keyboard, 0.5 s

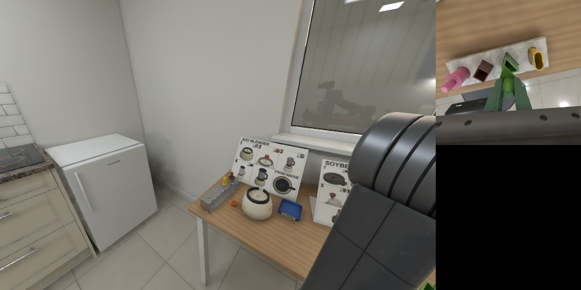R 562 409 211, 0 100 0, 73 1 -68, 17. Base. Camera 595, 0 37 93, 100 0 0

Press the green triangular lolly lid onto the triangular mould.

> a1 f47 s1 x17
